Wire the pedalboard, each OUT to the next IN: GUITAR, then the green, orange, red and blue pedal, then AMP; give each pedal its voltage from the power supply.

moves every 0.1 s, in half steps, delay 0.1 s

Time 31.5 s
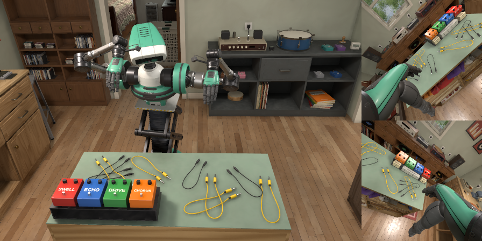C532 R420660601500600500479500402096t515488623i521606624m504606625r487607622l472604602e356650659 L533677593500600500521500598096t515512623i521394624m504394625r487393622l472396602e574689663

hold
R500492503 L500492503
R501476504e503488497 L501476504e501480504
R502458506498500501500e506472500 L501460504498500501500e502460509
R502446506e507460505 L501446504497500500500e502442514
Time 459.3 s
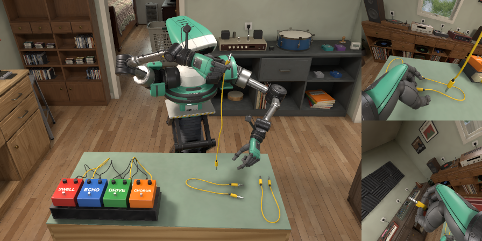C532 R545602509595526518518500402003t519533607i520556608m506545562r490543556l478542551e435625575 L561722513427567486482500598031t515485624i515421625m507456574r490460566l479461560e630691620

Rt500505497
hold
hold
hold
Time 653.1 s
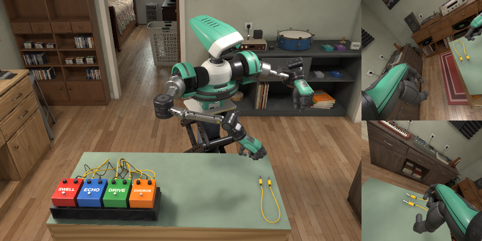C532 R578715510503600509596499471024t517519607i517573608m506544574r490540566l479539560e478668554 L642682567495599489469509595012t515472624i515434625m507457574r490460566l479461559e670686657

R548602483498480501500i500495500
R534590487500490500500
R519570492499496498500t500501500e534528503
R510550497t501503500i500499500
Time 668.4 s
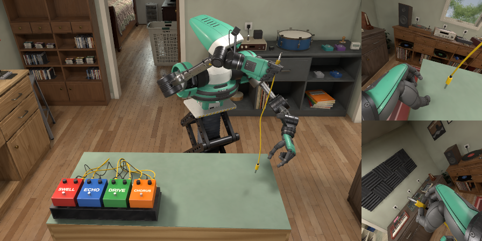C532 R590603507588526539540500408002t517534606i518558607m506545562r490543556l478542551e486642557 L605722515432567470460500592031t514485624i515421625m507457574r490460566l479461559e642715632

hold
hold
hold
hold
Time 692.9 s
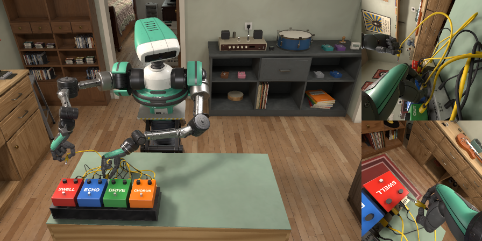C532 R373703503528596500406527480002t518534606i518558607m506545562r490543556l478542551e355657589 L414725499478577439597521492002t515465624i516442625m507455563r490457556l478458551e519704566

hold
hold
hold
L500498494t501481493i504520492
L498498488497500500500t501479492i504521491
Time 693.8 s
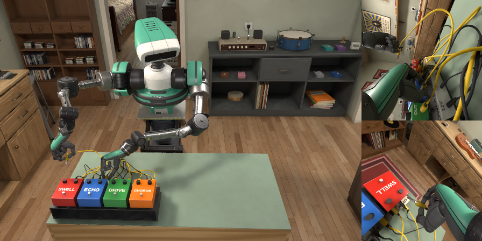C532 R373703504528596500406527480002t518534606i518558607m506545562r490543556l478542551e355657589 L413725496478576439597521492001t517465624i516443625m507455562r490457556l478458551e517702566

L501496470i504520491
L501498467
L502500472t496477491
hold
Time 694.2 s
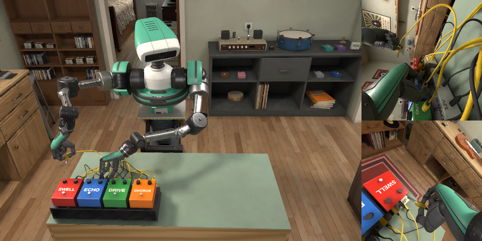C532 R373703504528596500406527480002t518534606i518558607m506545562r490543556l478542551e355657589 L413725493478576439597521492001t520466624i516444625m507455562r490457556l478458551e515700565

hold
Lt495477491
Ri502491495
Rt501509496 L504500492t494479492i503518493
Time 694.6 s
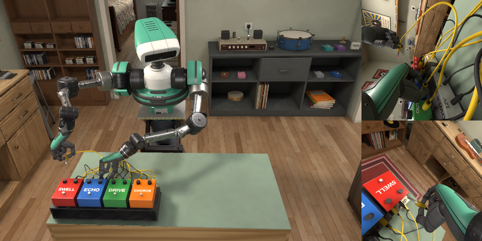C532 R373703504528596500406527480002t518534606i518557607m506545562r490543556l478542551e355657589 L413725492478576439597521492001t520466624i516444625m507455562r490457556l478458551e515700565

Rt501510496i502490495 L505500493t495484495i502513495
L505500496t499495499i501505499
L503500497t501500500i500501500
L504500499t501501500i500500499
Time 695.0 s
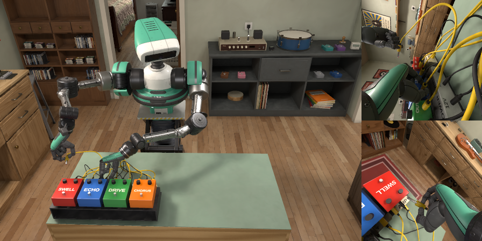C532 R373703503528596500406527480002t517534606i519557608m506545562r490543556l478542551e355657589 L413725493478576439597521492003t519467625i516443625m507455562r490457556l478458551e516701565

L503500500t500499500i500502499
Lt500500499i501501499
Lt500503499i500499499
Lt498506500i500494500m500501504r500501502l500501503
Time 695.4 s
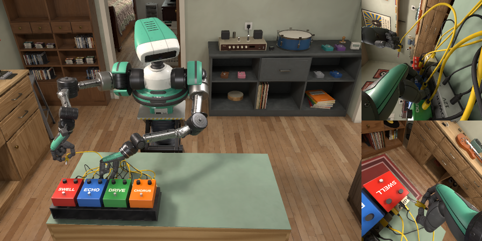C532 R373703503528596500406528480002t517534606i519557608m506545562r490543556l478542551e355657589 L413725493478576439597521492004t520468624i516441625m507455562r490457556l478458551e516701565

Lt497505500i499493500r500502506
Lt496502500m500501507r500500505l501502506
L501496502m500500505r500500503
L502484509t497501501r500500502l500500503
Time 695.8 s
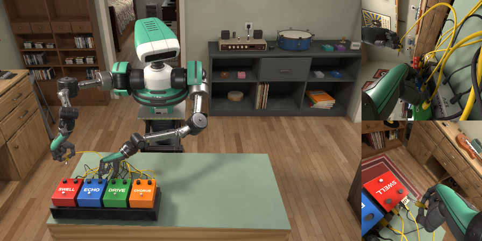C532 R373703503528596500406527480002t517534606i519557608m506545562r490543556l478542551e355657589 L413725493479576439597521492011t516472624i515434625m507457569r490458562l478461557e516701565

L503466516m500500502r500500502l500500502
R501502502500502500500 L507450520500500503500t499500500m500500502r500500502
R501510507500506497500e497494505 L512438521500498506500t501500500m499500502r500500502
R503530521504516492500e491506511 L526426509496494514500m499500502l501500501
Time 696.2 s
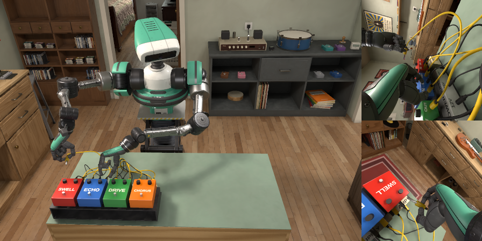C532 R373704503528596500406528481002t517534606i519557608m506545562r490543556l478542551e355657589 L414717496478575438597522492012t514472625i515434625m507457572r490459564l478461559e519700564

R504548533505526488500e486516514 L540420492493490522500m500500502r500501501
R503572537507532484500 L552434472489488528500r500501501
R502580530504532483500 L552452459488490526500
R501580510504520489500 L534494460493494516500
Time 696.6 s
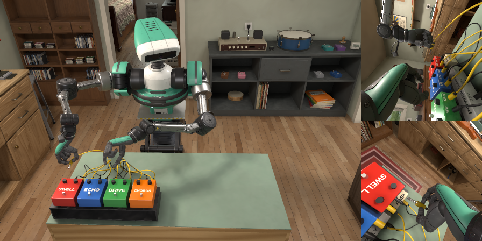C532 R374718510538592496408539503002t517534606i519557608m506545562r490543556l478542551e352662593 L424701492470566431592539497012t515473625i515433625m507457574r490460565l479461559e529702566

R498564486 L514520467
R498540473 L502528477500498503500
R495520473 L498522486
R499506483 L498512494
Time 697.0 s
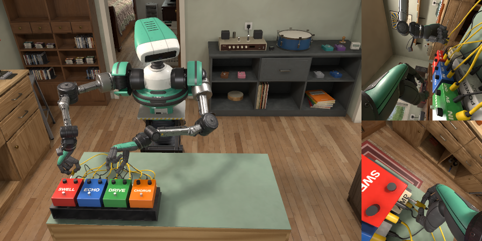C532 R374728506540591496409540506002t517534606i519557608m506545562r490543556l478542551e355665589 L426705486468564430590543498013t515473625i515433625m507457574r490460566l479461559e529703566

hold
hold
hold
hold
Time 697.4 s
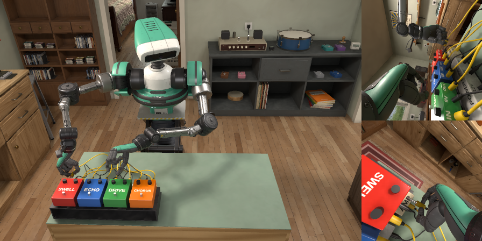C532 R374728505540592496409540506002t517534606i519557608m506545562r490543556l478542551e355665588 L426706486469564430590543498013t515473625i515433625m507457574r490460566l479461559e529703566

hold
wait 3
R496500501499504498500t502512494i502488493
R492502499499508498500t502513493
Ri502487492
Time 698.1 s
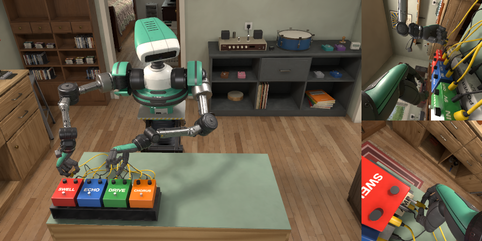C532 R373728505541591494409541508002t517534606i520557608m506545562r490543556l478542551e355666589 L426706486469564430590543498013t515473625i515433625m507457574r490460566l479461559e529703566

hold
R500500500
hold
hold
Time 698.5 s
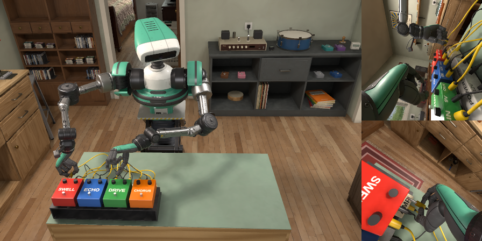C532 R373729505541591494409541509002t518534606i519557607m506545562r490543556l478542551e355666589 L426706486469564430590543498013t515473625i515433625m507457574r490460566l479461559e529703566

hold
R500498497498498501500
R499498493
R499498490
R499500490
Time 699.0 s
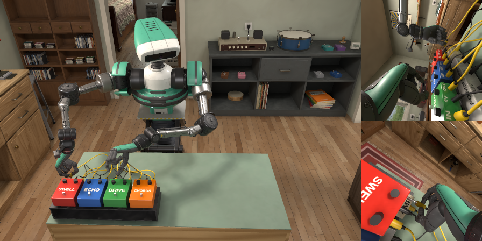C532 R373728504540591494409540508002t518534606i519557607m506545562r490543556l478542551e356666588 L426706486469564430590543498013t515473625i515433625m507457574r490460566l479461559e529703566

R499500490497500500500
R499498490
hold
hold
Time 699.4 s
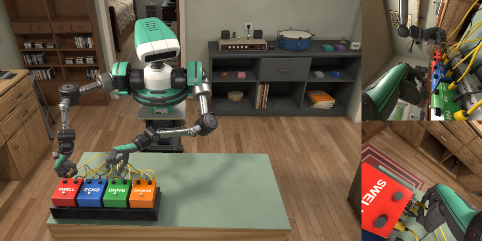C532 R372728502540591493409541507002t518534606i519557607m506545562r490543556l478542551e356666587 L426706486469564430590543498013t515473625i515433625m507457574r490460566l479461559e529703566

hold
R500500494t502516492i503485491
R500498487
R499498483i503485490
R499498480
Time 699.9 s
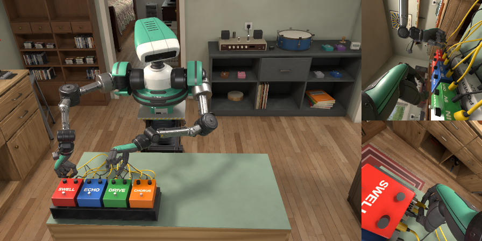C532 R372729501540591493409541507001t517535606i518557608m506545562r490543556l478542551e358666586 L426705486469564430590543498013t515473625i515433625m507457574r490460566l479461559e529703566

R501500476500498500500t503516492e520492478 L499500498
R499500474i503484490e522492476
R499498472e522498476
R500500469500500500500
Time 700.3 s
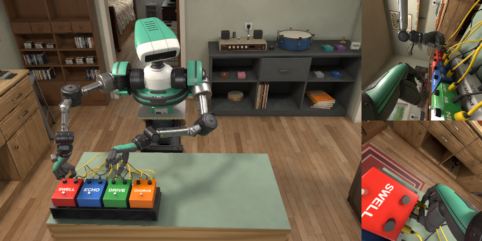C532 R372728497540591494409541507001t516535606i519557608m506545562r490543556l478542551e362665582 L426705486468564430590543498013t515473625i515433625m507457574r490460566l479461559e529703566

hold
hold
hold
R499500490t505512493i503487492
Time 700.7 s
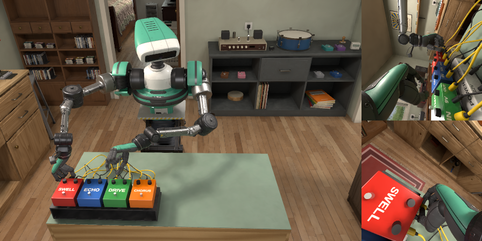C532 R372728495540591494409541507001t515535606i518557608m506545562r490543556l478542551e363666580 L426705486468564430590543498013t515473625i515433625m507457574r490460566l479461559e529703566

R498500491t503509496i502491495
R499500493t501503499i501497499
R500500497t500499500i500501500 L500502497
hold
R501502502t501500500
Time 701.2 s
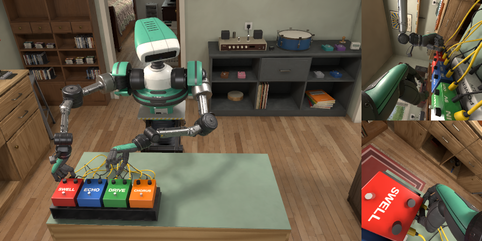C532 R372728495540591493409541507004t514534606i518559609m506545562r490543556l478542551e363665580 L426706486469564430590543498013t515473625i515433625m507457574r490460566l479461559e529703566

Rt501500500
R500500503t500496500i499503499
Rt501492500i499509499m500499505r500500503l500500502
Rt502491500m500499506r500500504l501498505
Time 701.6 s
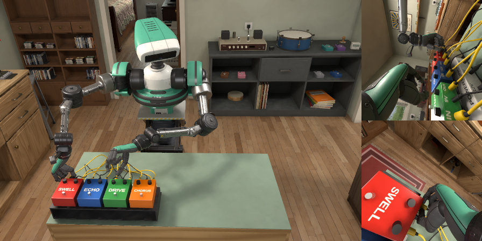C532 R372728495540591494409541507007t515531606i518561608m506545563r490543556l478542551e362665581 L426706486469564430590543498013t515473625i515433625m507457574r490460566l479461559e529703566

Rt502497500i499504500m500500506r500499504l501497504
R500496500t502502500m500500506r500496504l500498504 L501498502
R496480501t501503500i500499500m500499505r500498505l500500503 L511494504503496497500
R488462502m500499504r500498503 L525492508506490498500
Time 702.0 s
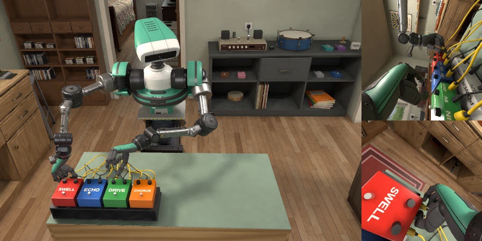C532 R372728495540591494409541507014t517527606i517567608m506544571r490540562l478539557e362665581 L426705486469564430591542499013t515473625i515433625m507457574r490460566l479461559e529703566

R484442503i500499500r500500502l501500502 L537490516512484498500
R483426504r500500502 L549486521516480497500
R490410506500496503500 L568480524520474496500
R501402507500490503500 L584474528523468496500
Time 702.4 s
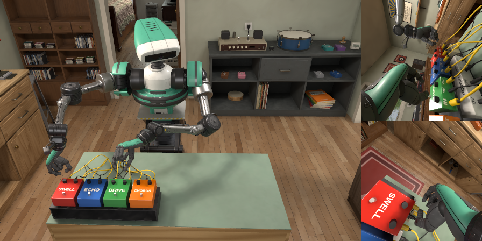C532 R368712496540592494409540506012t517528606i517566608m506543574r490540566l479539559e361660582 L437703490481573434590539517012t515473625i515433625m507457574r490460566l479461559e534706569

R523420515499472508500e493464514 L591470530527464498500
R541446523499456514500 L590472531528462499500e539492506
R547466531497448515500 L586474530527464501500
R546474532495446515500 L583474527524468501500
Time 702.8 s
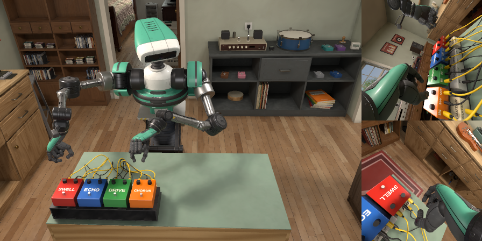C532 R374700500534594501407533484012t517528606i517566608m506543574r490540566l479539559e360655585 L455698496495583444583534544012t515473625i515433625m507457574r490460566l479461559e541706570

R548478532493444514500 L580476526524468503500
R550474531492446512500 L579474528524468506500
R552474530490446513500 L580476526524468506500
R550476531489446512500 L582476525524470506500
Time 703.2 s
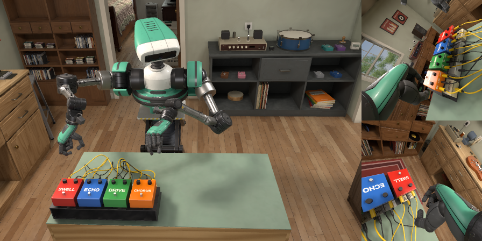C532 R385694507520598507421520443012t517528606i517566608m506543574r490540566l479539559e353653593 L474693503503592461567527569012t515473625i515433625m507457574r490460566l479461559e550704572

R548476532488446510500 L582476525523470509500
R548478532488446508500e480498532 L580476526522468510500
R548478532487446506500e480498535 L580478529520468512500
R548476532487446506500 L580480529519470513500
